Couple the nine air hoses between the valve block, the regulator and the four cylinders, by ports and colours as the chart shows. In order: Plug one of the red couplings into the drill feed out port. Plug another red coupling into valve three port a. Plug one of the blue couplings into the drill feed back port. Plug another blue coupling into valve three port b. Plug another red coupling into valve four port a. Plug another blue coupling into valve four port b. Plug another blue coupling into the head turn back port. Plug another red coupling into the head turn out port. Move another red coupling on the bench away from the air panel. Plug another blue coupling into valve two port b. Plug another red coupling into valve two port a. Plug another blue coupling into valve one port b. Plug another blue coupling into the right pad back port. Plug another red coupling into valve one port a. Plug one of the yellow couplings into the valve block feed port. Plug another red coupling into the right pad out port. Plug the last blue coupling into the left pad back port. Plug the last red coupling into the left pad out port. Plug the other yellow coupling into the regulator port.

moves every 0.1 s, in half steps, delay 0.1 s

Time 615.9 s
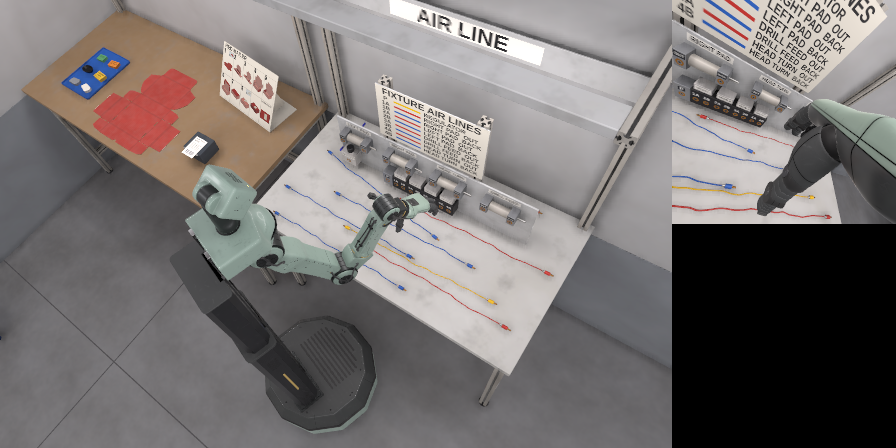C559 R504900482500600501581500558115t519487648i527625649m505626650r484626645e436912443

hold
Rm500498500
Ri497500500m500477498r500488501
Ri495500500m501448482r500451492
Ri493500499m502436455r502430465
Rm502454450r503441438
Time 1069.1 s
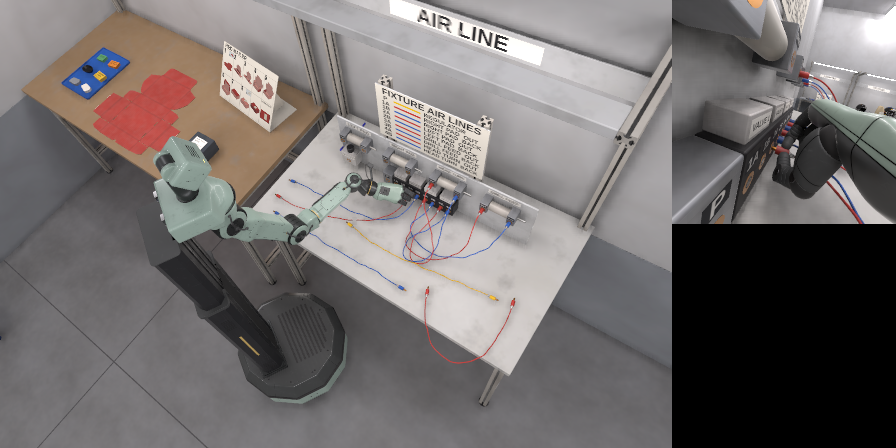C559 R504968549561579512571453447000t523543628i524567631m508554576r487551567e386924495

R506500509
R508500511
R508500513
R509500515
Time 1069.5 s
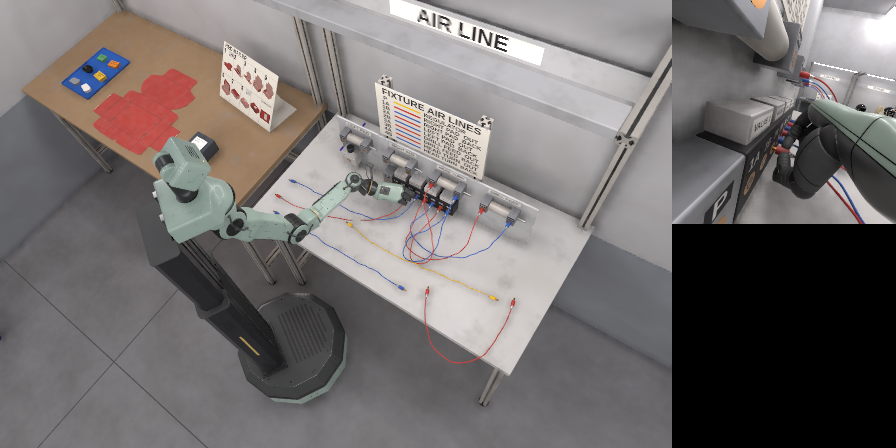C559 R504968549561579512571453447000t522543628i524568631m508554576r487551567e387923495

R511500516
R513500518
R513500518t503523486
R516500520
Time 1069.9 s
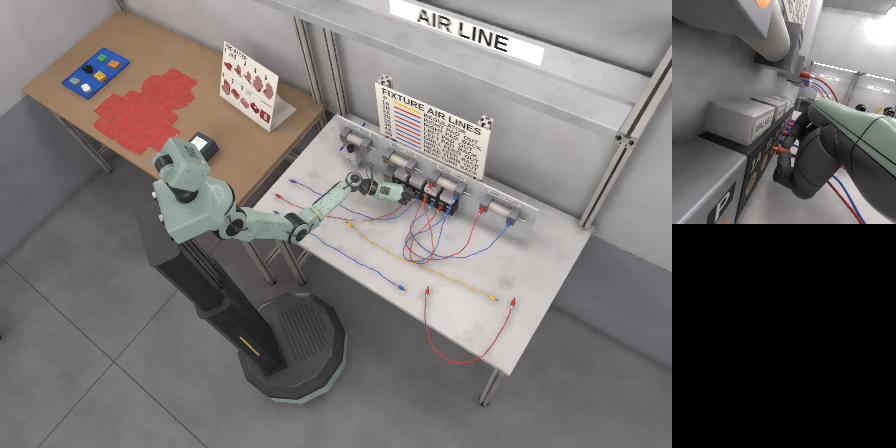C559 R504968549561579512571453447000t521543628i524568631m508554576r487551567e387923496

R516500520
R516502522
R516502522
R516502524
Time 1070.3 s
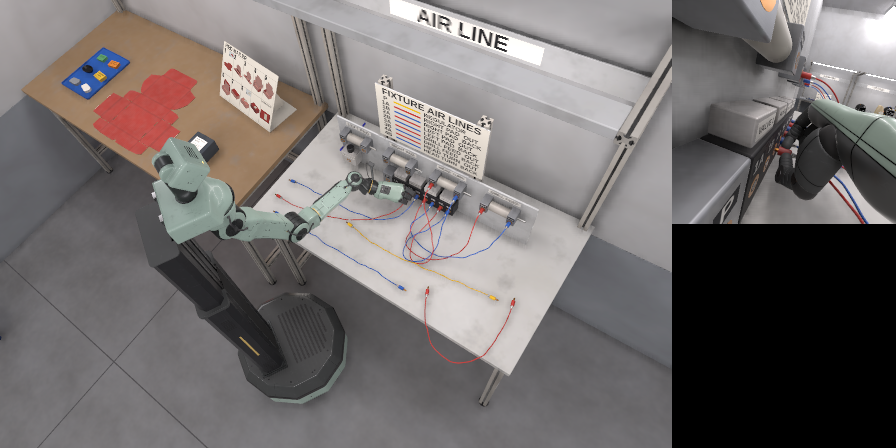C559 R505968550561579512571453447000t519543627i524568631m508554576r487551567e388922497

R518502523
R519502525
R519502525
hold
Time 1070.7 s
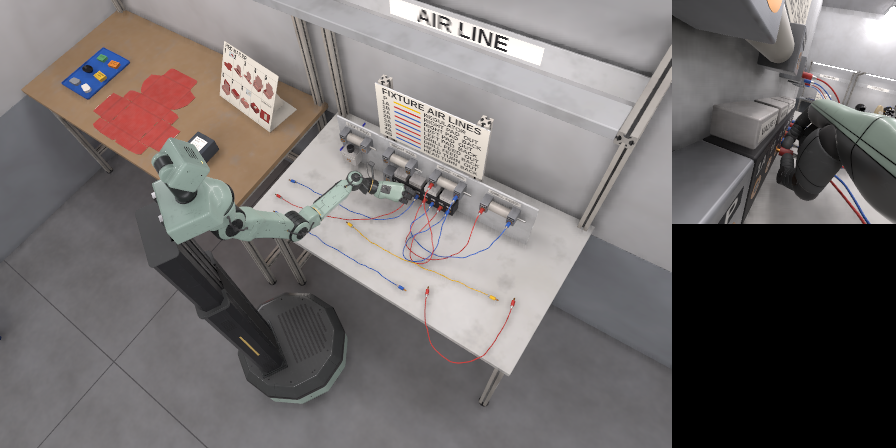C559 R505968550561579511570453446000t517543627i524568631m508554576r487551567e389922497

R519502525
hold
R505506505500500500500
R505504505
hold
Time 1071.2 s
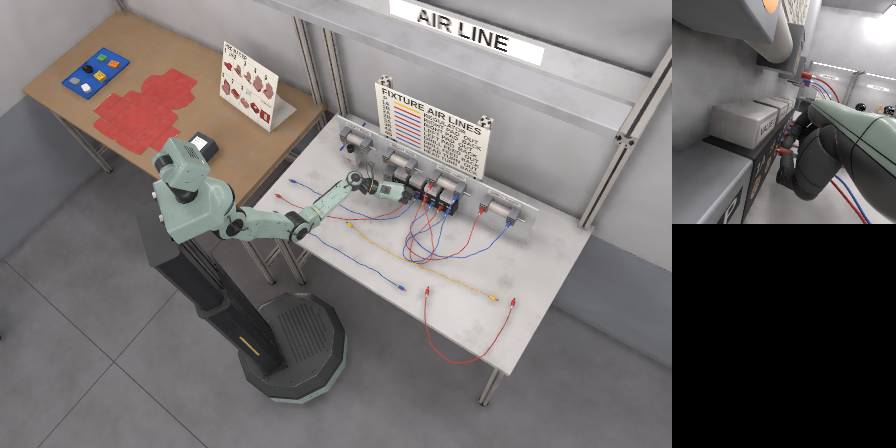C559 R505968550561578512570454446000t517543627i524568631m508554576r487551567e388922497

R506504509498498500500
hold
hold
hold
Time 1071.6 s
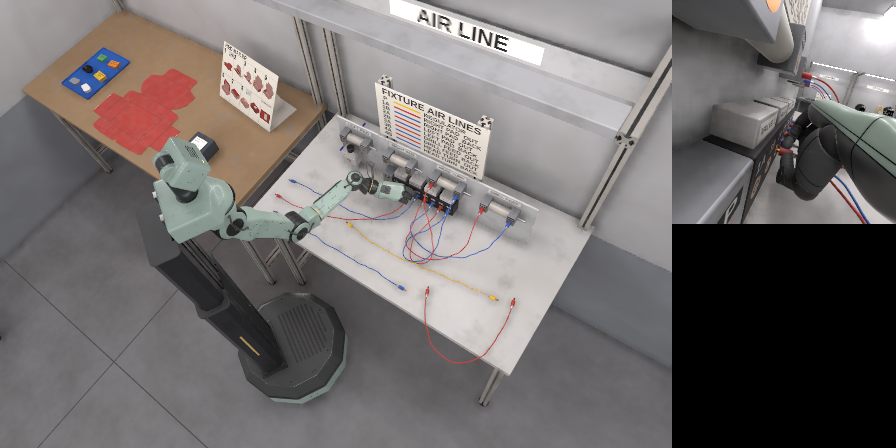C559 R505968550561579511570453446000t518543627i524568631m508554576r487551567e388922497

R506502509
R506502511
R508500513
R509500515
R509498517
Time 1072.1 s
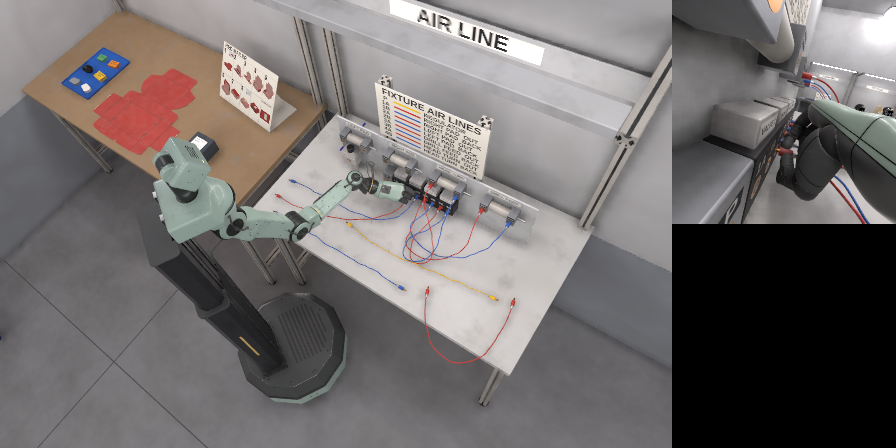C559 R505968550561579511570453446000t517543627i524568631m508554576r487551567e388922497

R511498518
R512498520
R512498522
R514498522
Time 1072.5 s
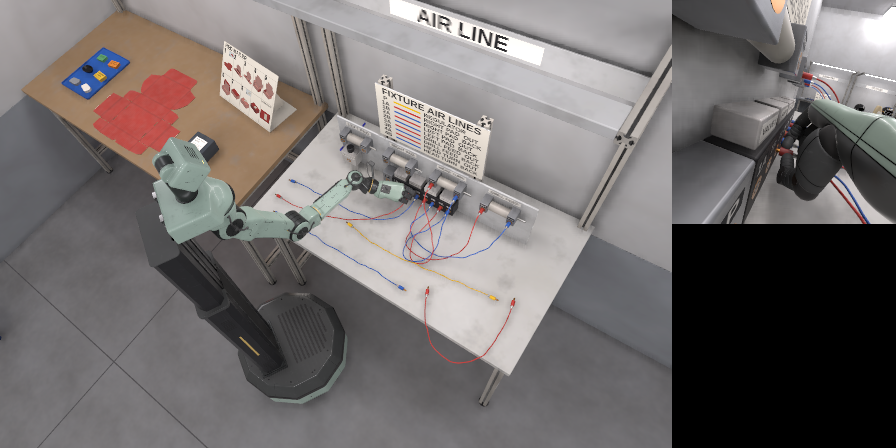C559 R505968550561579511570453446000t517543627i524568631m508554576r487551567e389922498

R514498524500496500500
R517498526
R517498528
R517498528
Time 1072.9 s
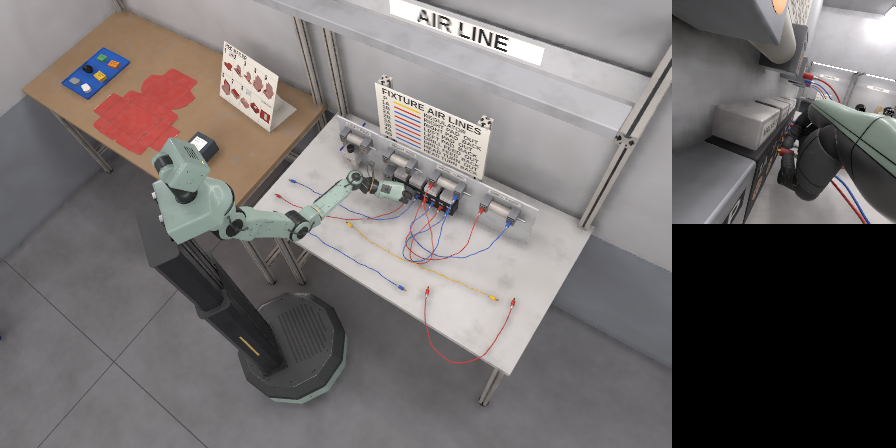C559 R505968551561579511571453447000t516543627i524568631m508554576r487551567e389921498

R519498529
R520498531
R520498533
R520498533
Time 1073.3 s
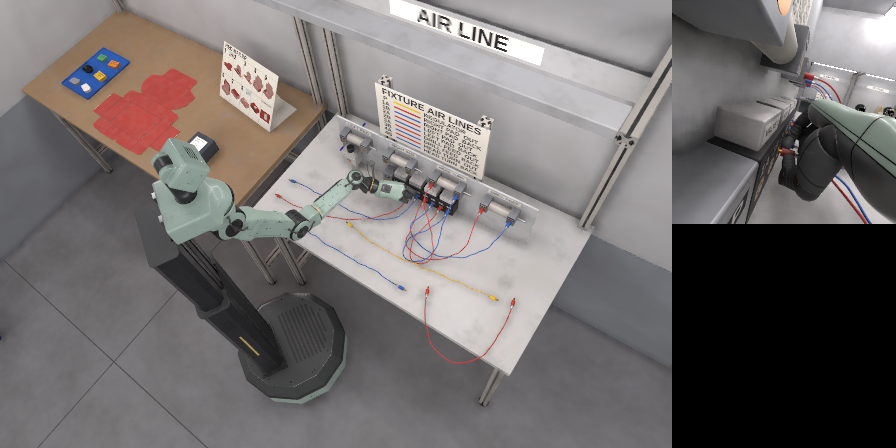C559 R506968551561579511571453447000t514543626i524568631m508554576r487551567e389921499

R520498533
R505508505500500500500
hold
R508506509
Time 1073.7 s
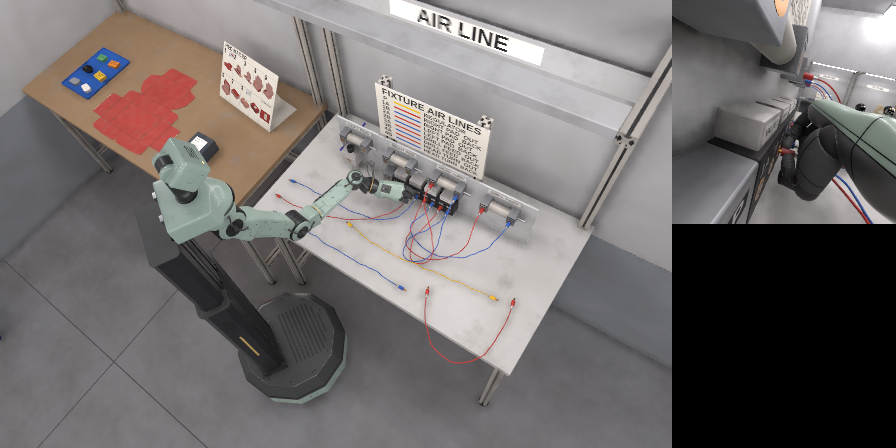C559 R506968551561578511570453446000t516543626i524568631m508554576r487551567e389921498

R506506511498498502500
R508506509
hold
Rt509519491i505479487
